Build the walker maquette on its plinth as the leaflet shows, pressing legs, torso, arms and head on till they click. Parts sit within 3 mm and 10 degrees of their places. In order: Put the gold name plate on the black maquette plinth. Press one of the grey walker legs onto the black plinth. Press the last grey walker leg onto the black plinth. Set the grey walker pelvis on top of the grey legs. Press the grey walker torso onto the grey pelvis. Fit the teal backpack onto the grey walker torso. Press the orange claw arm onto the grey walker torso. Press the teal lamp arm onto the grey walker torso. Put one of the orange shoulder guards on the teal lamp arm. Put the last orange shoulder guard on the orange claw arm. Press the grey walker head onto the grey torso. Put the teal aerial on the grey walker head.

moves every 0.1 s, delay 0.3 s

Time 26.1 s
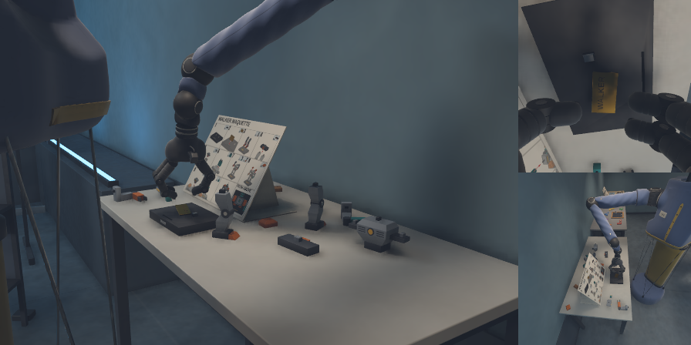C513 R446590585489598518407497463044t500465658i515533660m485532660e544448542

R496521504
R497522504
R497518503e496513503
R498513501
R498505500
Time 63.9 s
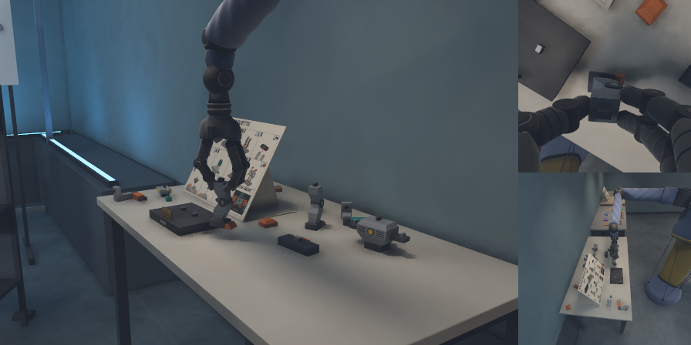C513 R475574554501600500590500457027t500475675i515525677m485524678e519442466

R493489504499520500500
R492492505499519500500
R491494506500519500500
R491494508500519500500
R491494509500519500500
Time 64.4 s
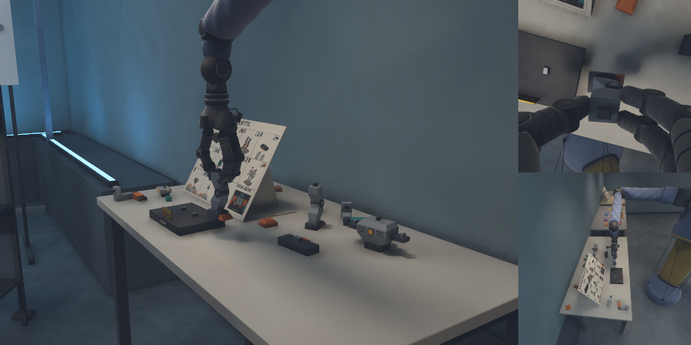C513 R473569556500600499569499428027t500475675i515525677m485524678e519441467

R491495508500519500500
R492496508500519500500
R492497508500519500500
R492498508499519500500e496500512
R491498508499519500500e496499512
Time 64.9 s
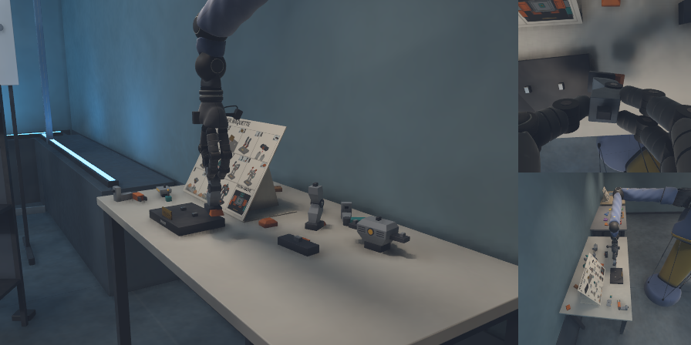C513 R469567560500600499540499408027t500475675i515525677m485524678e517441472

R491498509500519500500e496500511
R490498508500519500500
R490497508500519500500
R490499507500519500500
R491498508500519500500
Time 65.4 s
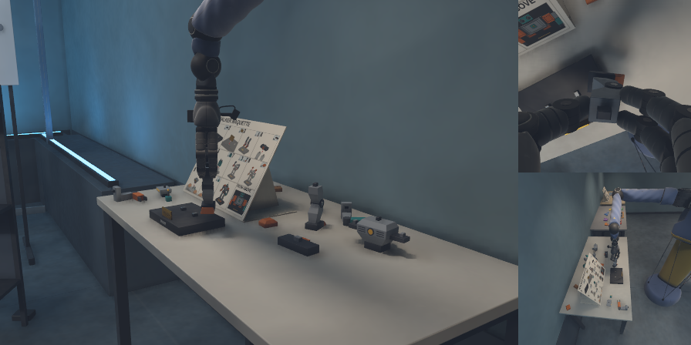C513 R465567565499600499505499400027t500475675i515525677m485524678e515441478

R491498508500519500500
R491498508499519500500
R491498508499519500500
R490498509500519499500
R490499508500519499500e495502511
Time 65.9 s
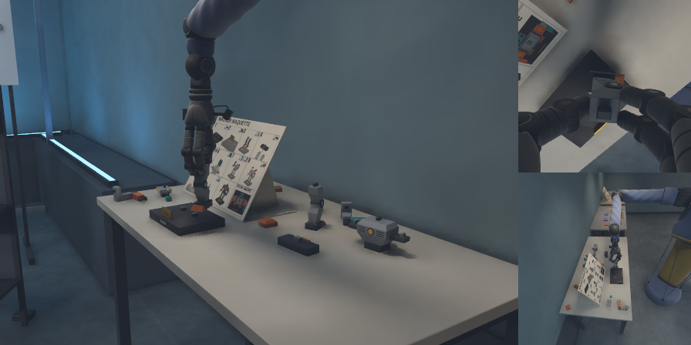C513 R461567570498600498469498405027t500475675i515525677m485524678e513443483

R490500508499519500500e495501513
R491500507499519500500
R491501507500518500500
R492503506500517500500t500522491i500480493
R495505503500513500500
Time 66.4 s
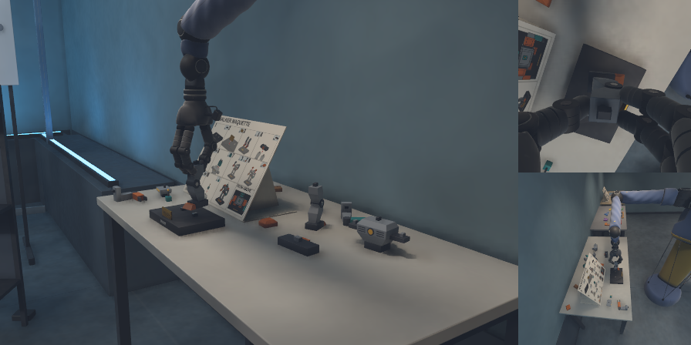C513 R456567575498600497438497422027t500475675i515525677m485524678e510444489

R497507501500508500500
hold
R499500499500501500500
hold
hold
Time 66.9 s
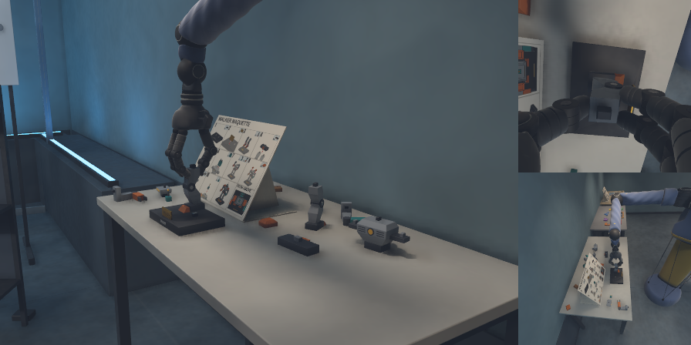C513 R454571577497600497421496439027t500475675i515525677m485524678e508447493

R499501499
R500504499
hold
R499499499
hold
hold
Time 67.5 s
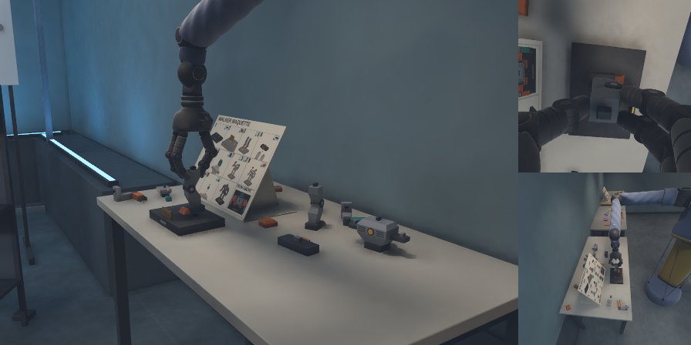C513 R454572577497600497421496439027t500475675i515525677m485524678e508448493

R499501499
R499503499
R499505499
R499505499
R499506499
R499506499
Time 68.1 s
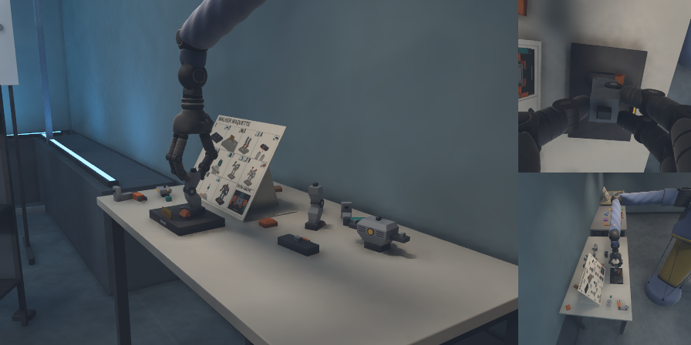C513 R454573577497600497421496439027t500475675i515525677m485524678e508448493

R500504498500500499500
R500504498
hold
hold
R500500498
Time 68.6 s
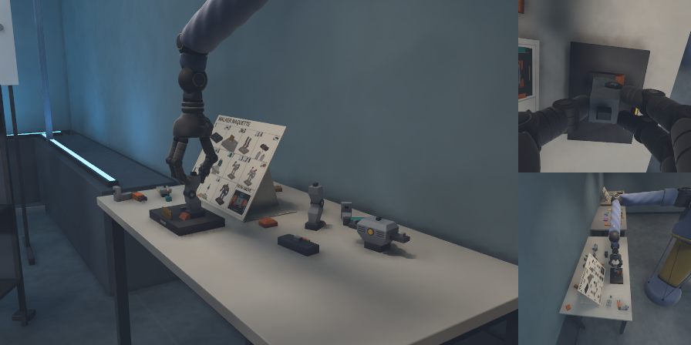C513 R454576577497600498421496439027t500475675i515525677m485524678e508450493

R499497498
R499497498
hold
hold
R499499498
R499500498t500517494i500485495m500485495
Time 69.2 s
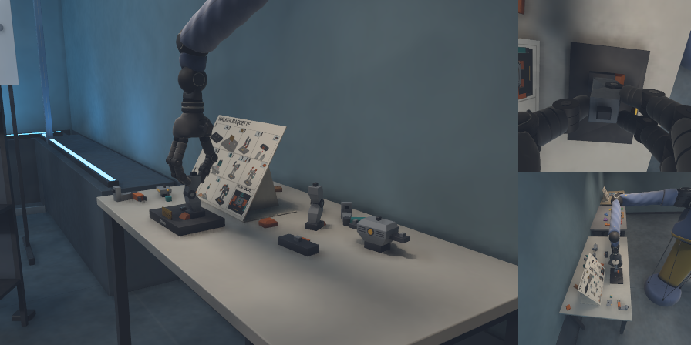C513 R454576577497600497421496439027t500475675i515525677m485524678e508450493

Rt500506499i500495499m500495499
Rt500499500i500501500m500501500
Rt500498500i500502500m500502500
Rt500497500i500503500m500503500
Rt500496500i500504500m500504500
R499500499t500489500i500510500m500511500
Rt500491500i500508500
Rm500507500
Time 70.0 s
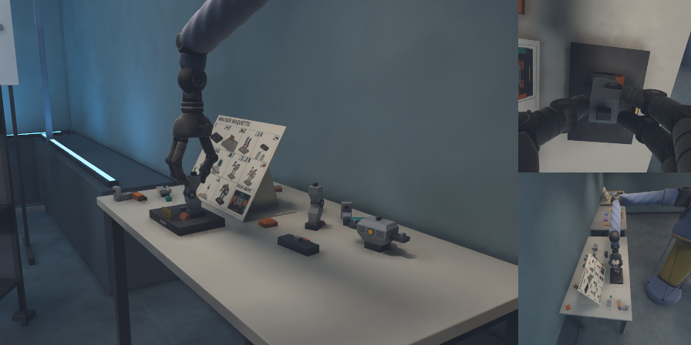C513 R454576577498600497421497439032t500472676i515527678m485526678e508450493

hold
hold
hold
R498487498e501494499
R498476498500501500500e502488497
R498470499500503500500
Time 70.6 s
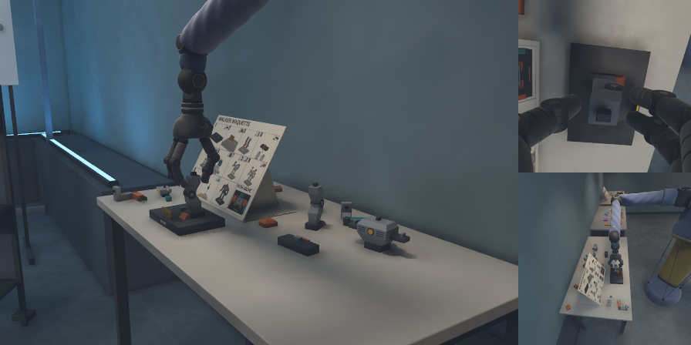C513 R454576577498600497421497439051t500463676i515536678m485536678e508450493

R499470500500507500500t500498500i500502500m500502500
R504475499499512499500
R509480498499516499500e501481497
R514484499500518500500e502479494
R517485500500519500500e503479492
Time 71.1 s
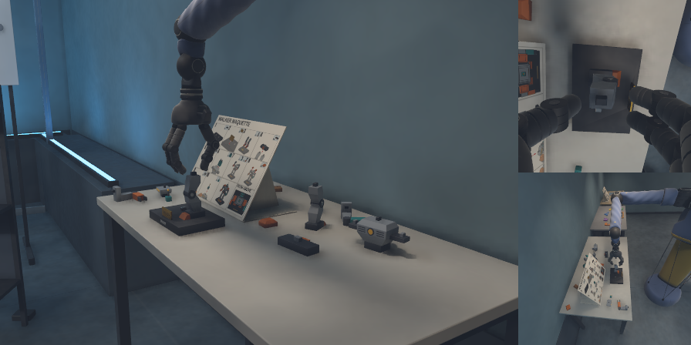C513 R454565577498600498418497443052t500462676i515537678m485536678e509445491

R519489498499519499500e503488493
R520489498499519499500e503495493
R520493498500519499500e504500491
R520494498500518499500e504503491
R520494498500518499500
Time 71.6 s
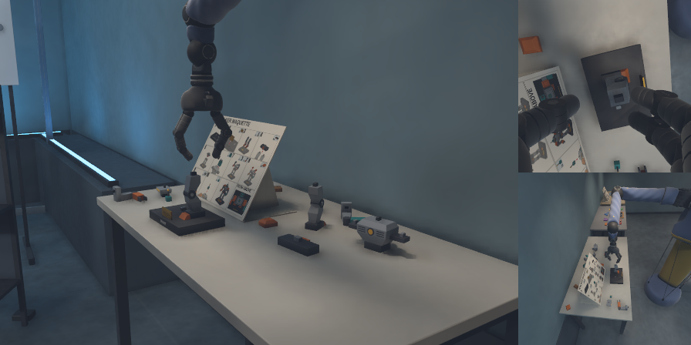C513 R462557577498600498404497473055t500461676i515538678m485538678e510435488

R520496498500519499500
R521497497500519499500
R522498497500518499500
R523499497500518499500
R522499497500519499500
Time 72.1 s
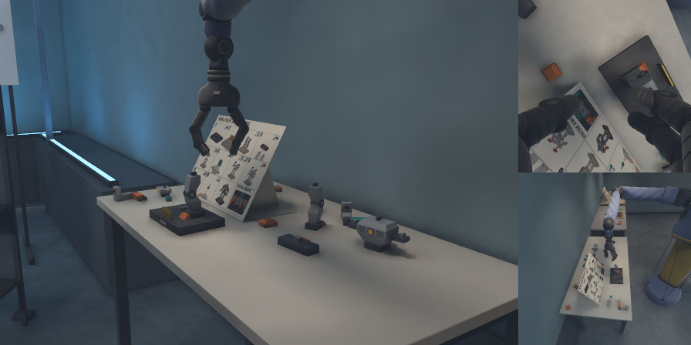C513 R474555576498600498400498508055t500461676i515538678m485538678e513436482

R521498497500519499500e503501493
R520496496500518499500
R520496497500518499500
R521498497500519500500
R522498497500519500500
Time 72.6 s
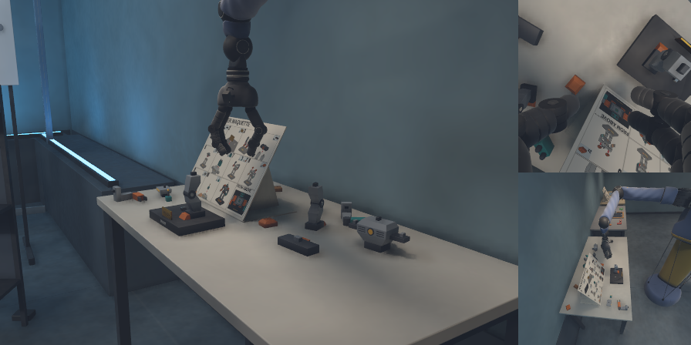C513 R486555575499600498409499542055t500461676i515538678m485538678e515437477

R523498497500518499500
R522498497500518499500
R522498497500519499500
R522498497500519499500e501501497
R521499498500518499500e501502498
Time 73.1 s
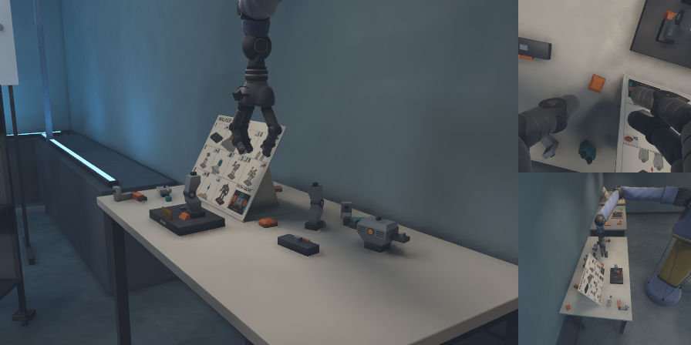C513 R499555574498600499429500570055t500461676i515538678m485538678e517438472

R521499498500519499500e501499498
R520499497500519499500e500495500
R521499497501518499500e500496499
R521499497501518499500
R521500497500519499500
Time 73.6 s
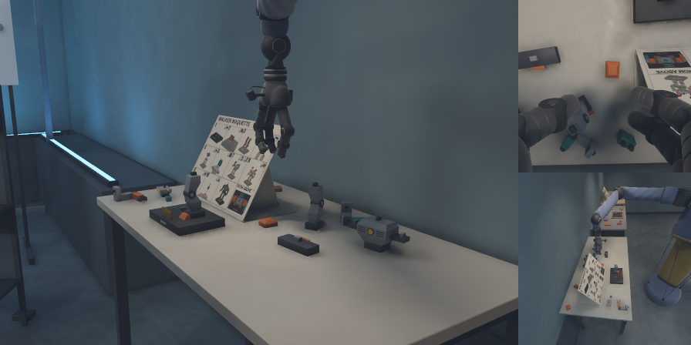C513 R511555573499600499458500591055t500461676i515538678m485538678e518439470

R520500498500519499500
R520503497500518499500
R520505496500518499500
R520507496501519499500e499504503
R519508497501519500500
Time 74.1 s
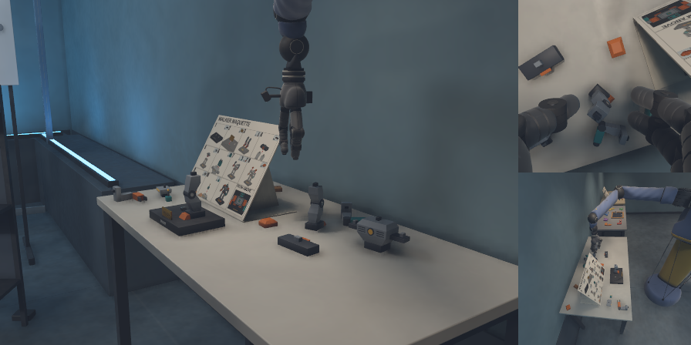C513 R523556572499600500492500600055t500461676i515538678m485538678e518438468

R518511497501518500500
R515513498501518499500
R511514499500518499500
R507515499500516499500
R504512499501512499500
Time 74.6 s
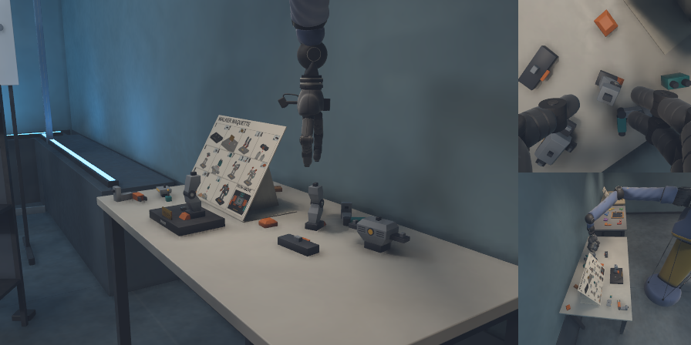C513 R534561571499600500526500597055t500461676i515538678m485538678e518441468

R501507499501508499500
R499503498500505500500
R498502499500503500500
R499500499
hold
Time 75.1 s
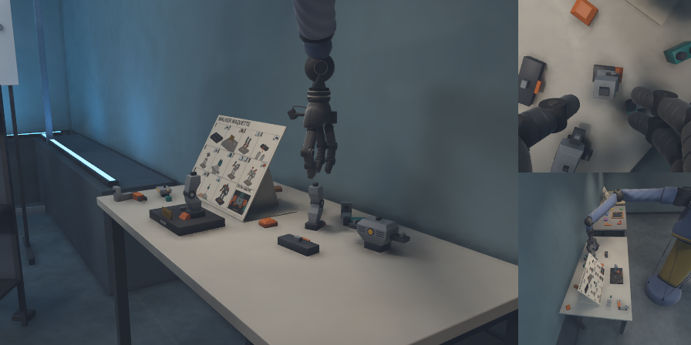C513 R539569571500600500550500587055t500461676i515538678m485538678e518445469

hold
R498498499500501500500
hold
hold
R497508500e498511507
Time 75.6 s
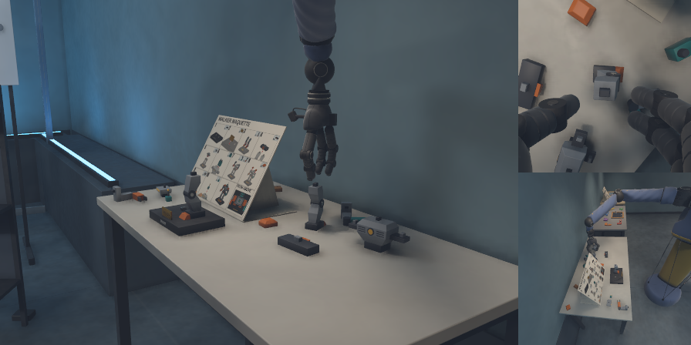C513 R539570571500600500552500585055t500461676i515538678m485538678e518445470

R495519501
R496524500
R499521500501499500500
R499515498
R499508498
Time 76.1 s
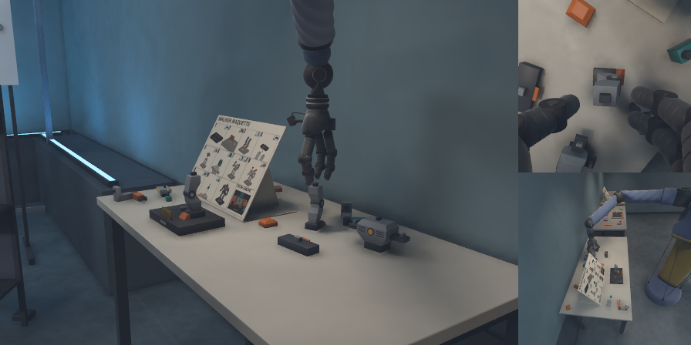C513 R538574571500600500553500585055t500461676i515538678m485538678e517448471

R499502499
hold
hold
hold
Rt500504500i500496500m500495500
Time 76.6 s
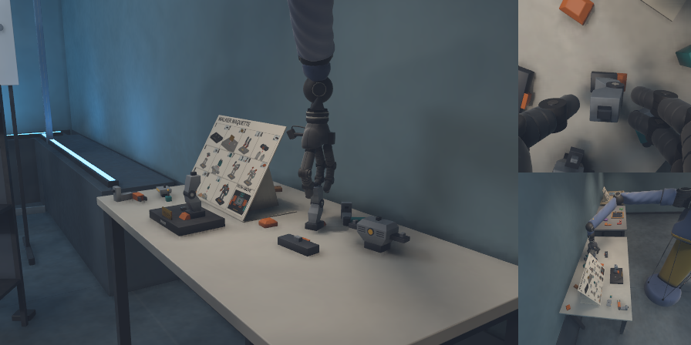C513 R538582571500600501552500585055t500461676i515538678m485538678e517452472

hold
Ri500496500
Rt500504500i500496500m500495500
Rt500504500i500496500m500495500
Ri500496500
Rt500504500i500496500m500495500
Rt500504500i500496500m500495500
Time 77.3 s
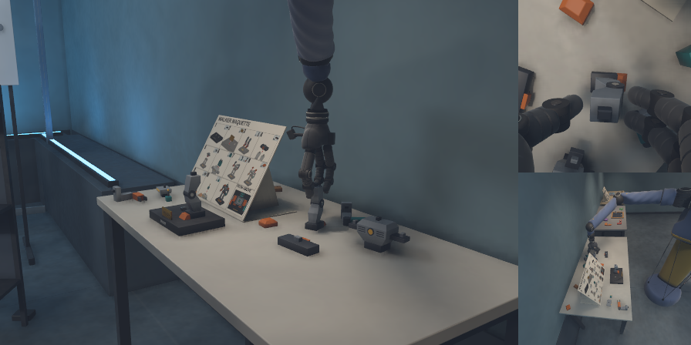C513 R538582571500600501552499585047t500464676i515534678m485533678e517452472

Ri500496500
Rt500504500i500496500m500495500
Rt500504500i500496500m500495500
Ri500496500m500500501
Ri500498499m500497499
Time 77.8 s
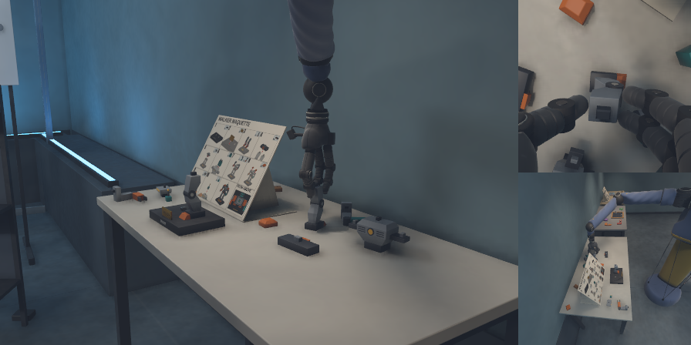C513 R538582571500600501552499585034t500471676i515528678m485526678e517452472

Rt500512496i500491497m500489496
Rt500522491i500484494m500482493
Rt500525490i500481494m500480493
Ri500481494m500480493
R498496499
R498494499
R498490499
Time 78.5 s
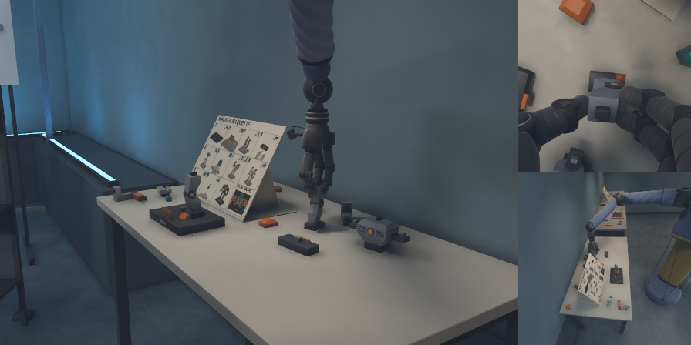C513 R538582571500600501552499585027t500475676i515525677m485523678e517452472

R498486499
R498485500
R498487500
R498491500
hold
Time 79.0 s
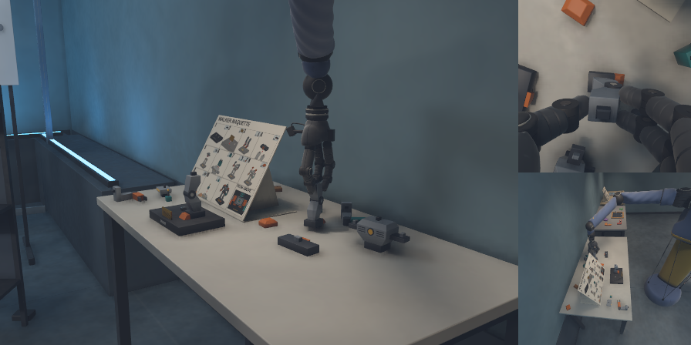C513 R538580571500600501552499585027t500475676i515525677m485523678e517451471

hold
hold
R498491499500497500500
R497483499500493500500
R495473500500488500500e500488503
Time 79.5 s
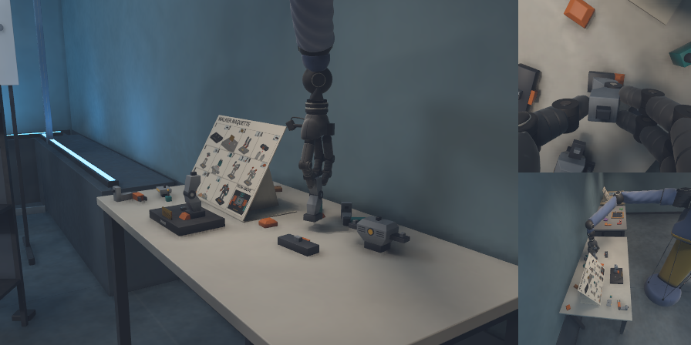C513 R537576571500600501552499585027t500475676i515525677m485523678e518450470

R491467501499484500500
R487465502499482500500
R485467503500481500500
R480470503500481500500
R476472504499481500500e497485508
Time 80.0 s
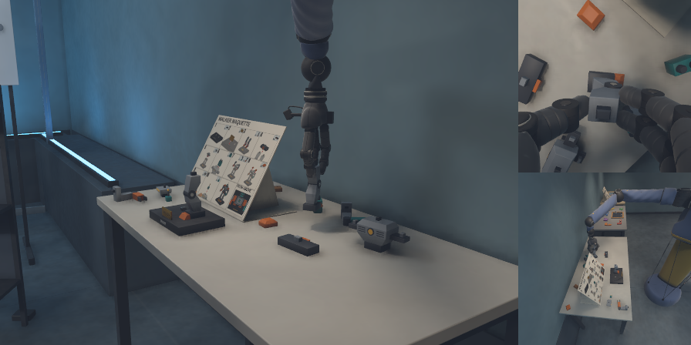C513 R536567571500600500538500593027t500475676i515525677m485523678e518445469

R474475505499481500500e496480510
R473477505499482500500e496485510
R471479504499482500500e497490507
R469481504499481501500e496488509
R469483505499481501500e494483513
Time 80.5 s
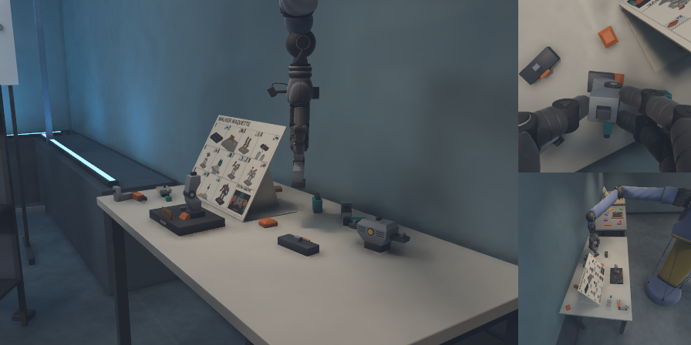C513 R525552574500600500503500600027t500475676i515525677m485523678e518436469

R468484507500482501500e494485513
R466484507500482501500e494490514
R467484506500481500500e494492514
R467484506500481500500e494491513
R467484507500481501500
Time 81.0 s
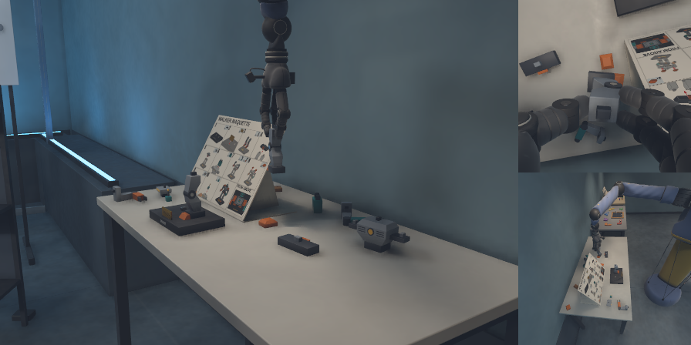C513 R511543577500600500472500596027t500475676i515525677m485523678e516428472

R467485507499482501500
R467487507499482501500
R465487508500481501500e491489517
R466486507500481500500e489480517
R466485506500482500500e488480517
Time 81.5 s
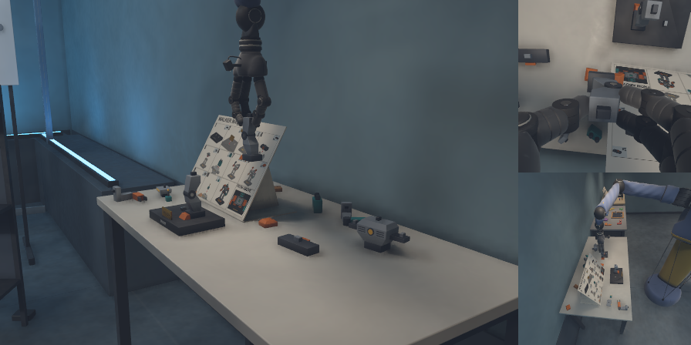C513 R492535581499600499438500578027t500475676i515524677m485523678e513423478

R466487505500482501500e490487515
R466491505500481501500e490493517
R466492506500481501500e489494519
R465496507500482501500e489496519
R466499508500482501500e488497520
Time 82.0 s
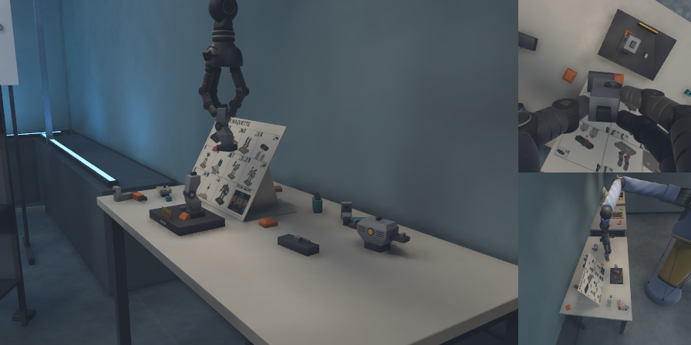C513 R476530585499600499417500555027t500475676i515524677m485523678e508415486

R467506506500481501500
R469513504500481500500
R473519504500482500500
R478523504500482501500
R483527503501481501500
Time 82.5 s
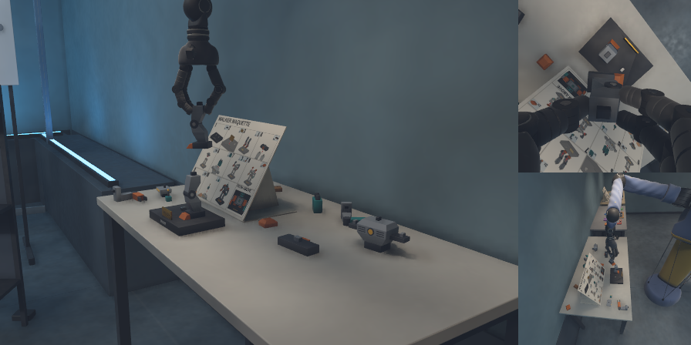C513 R457529589499600498402499519027t500475676i515524677m485523678e501411496

R486529502501481501500
R489531501501481501500
R492532501500482501500
R494531501501482501500
R494531499501482501500
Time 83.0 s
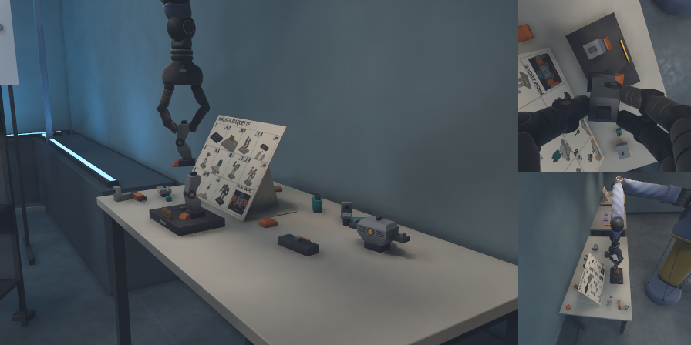C513 R446543591499600498401498484027t500475676i515524677m485523678e497416506

R496531498501482501500
R498530499501483500500
R499525499501487500500e499521506
R499518499501492500500e503523501
R499509498501496500500e503518499
